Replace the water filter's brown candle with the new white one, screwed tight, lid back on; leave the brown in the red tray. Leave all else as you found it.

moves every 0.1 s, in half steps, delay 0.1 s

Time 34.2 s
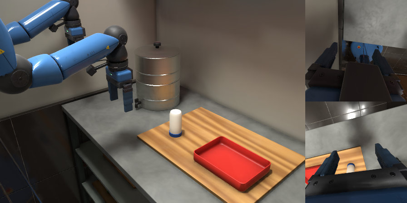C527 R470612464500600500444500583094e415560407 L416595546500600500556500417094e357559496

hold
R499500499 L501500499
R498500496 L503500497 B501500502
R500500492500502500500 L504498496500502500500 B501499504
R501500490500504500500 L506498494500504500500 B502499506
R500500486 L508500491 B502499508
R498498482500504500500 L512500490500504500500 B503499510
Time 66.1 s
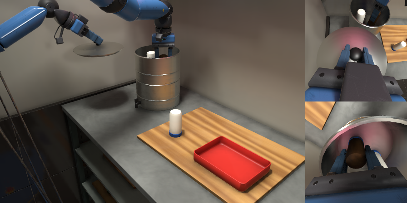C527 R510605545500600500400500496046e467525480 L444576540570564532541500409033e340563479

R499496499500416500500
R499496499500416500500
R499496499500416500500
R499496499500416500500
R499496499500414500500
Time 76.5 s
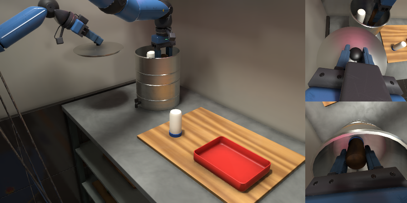C527 R510605545500600500420500440045e467526480 L444576540570564532541500409033e340563479

R499494499500412500500
R497494500500414500500
R497494500500412500500
R499494499500412500500
R499494499500412500500
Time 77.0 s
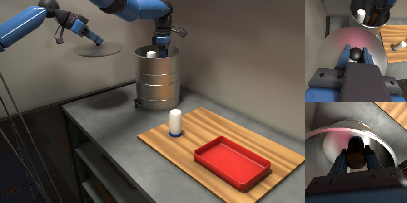C527 R510605545500600500491500400045e467526480 L444576540570564532541500409033e340563479

R499494499500414500500
R499494499500414500500
R499494499500418500500
R499494499500448500500
hold
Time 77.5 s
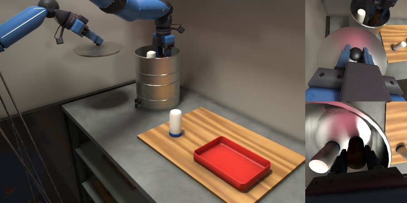C527 R510605545500600500565500424045e467526480 L444576540570564532541500409033e340563479

hold
hold
R499496499500500500515
R499498499500500500511
hold
hold
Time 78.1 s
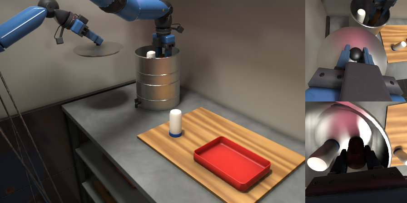C527 R510605545500600500566500425045e467525480 L444576540570564532541500409033e340563479

hold
hold
hold
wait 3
R500500500500546500500
R500498500500590500500
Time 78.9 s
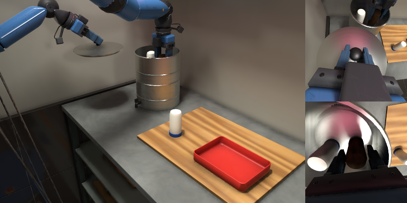C527 R510604545500600500566500425056e467526480 L444576540570564532541500409033e340563479

R500498500500604500500
R499500499500606500500
R499500499500606500500
R499498499500606500500
R500498500500606500500
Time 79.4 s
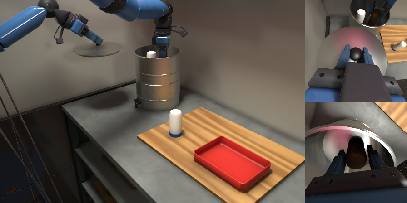C527 R510605545500600500468500405056e467526480 L444576540570564532541500409033e340563479

R500498500500606500500
R500498500500606500500
R500498497500606500500
R501498499500606500500
R500500500500608500500
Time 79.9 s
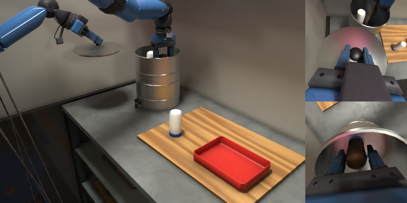C527 R510604545500600500403500477056e467526480 L444576540570564532541500409033e340563479

R500500500500608500500
R499498499500606500500
R500498500500606500500
R499500499500606500500
R500498500500606500500
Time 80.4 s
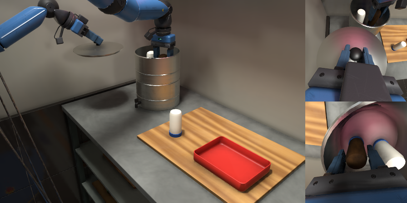C527 R510605545501600500430500571056e467526480 L444576540570564532541500409033e340563479

R499498499501606501500
R500498500501606501500
R499500499500606500500
R500498500500606500500
R499500499500606500500
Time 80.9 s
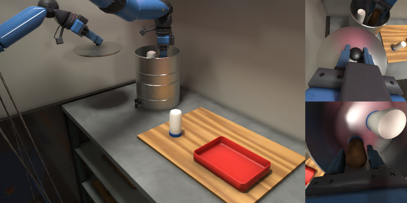C527 R510604545500600500523500597056e467526480 L444576540570564532541501409033e340563479

R500498500500606500500
R500498500500606500500
R500500500500606500500
R499500499500606500500
R499498499500606500500
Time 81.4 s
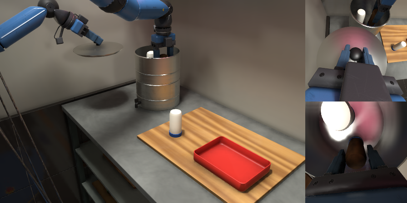C527 R510604545500600500591500541056e467525481 L444576540570564532541500409033e340563479

R499500499500598500500
R500500500500562500500
hold
hold
hold
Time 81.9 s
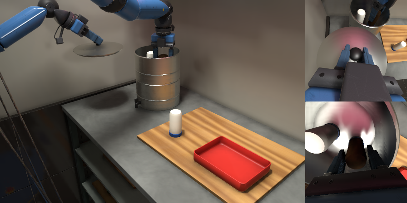C527 R510605545500600500597500474056e467525481 L444576540570564532541500409033e340563479

R499498499500500500460
R499498499500500500460
R499500499500500500460
hold
hold
R500498500500500500460
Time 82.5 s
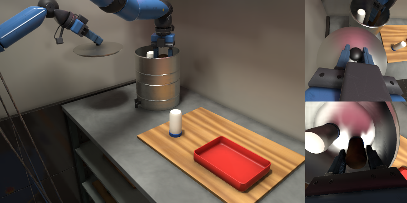C527 R510605545500600500597500474046e467525480 L444576540570564532541500409033e340563479

R500498500500500500490
R500498500500500500490
R500498500500500500490
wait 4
R500498500500458500500
R500498500500416500500
R500498500500402500500
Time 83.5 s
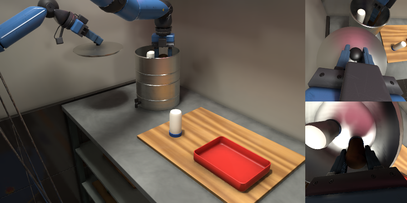C527 R510605545500600500600500496046e467525481 L444576540570564532541501409033e340563479

R500498500500400500500
R500498500500400500500
R500496500500402500500
R500496500500402500500
R500496500500400500500
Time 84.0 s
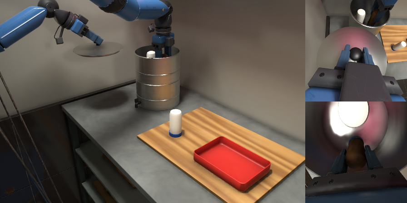C527 R510604545500600500562500579046e467525480 L444576540570564532541500409033e340563479

R500496500500400500500
R499496499500400500500
R499496499500402500500
R499496499500402500500
R499496499500400500500
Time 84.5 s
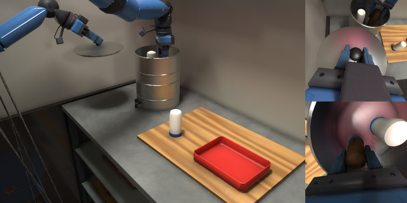C527 R510604545500600500472500596046e467526480 L444576540570564532541500409033e340563479

R500496500500400500500
R500496500500402500500
R499496499500402500500
R499494499500402500500
R499494499500400500500
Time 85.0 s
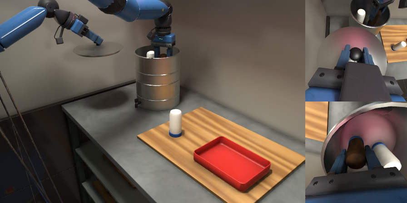C527 R510604545500600500406500533046e467526480 L444576540570564532541500409033e340563479

R499494499500400500500
R499494499500402500500
R499494499500402500500
R499494499500400500500
R499494499500400500500
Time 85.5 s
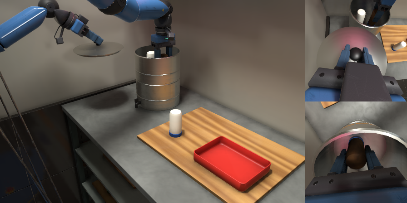C527 R510604545500600500418500443046e467527480 L444576540570564532541500409033e340563479

R499494499500402500500
R499494499500402500500
R500494500500400500500
R500494500500400500500
R499494499500402500500
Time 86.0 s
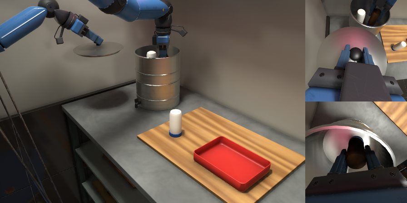C527 R510604545500600500499500400046e467526480 L444576540570564532541500409033e340563479

R499494499500400500500
R499494499500406500500
R499494499500444500500
R499494499500482500500
hold
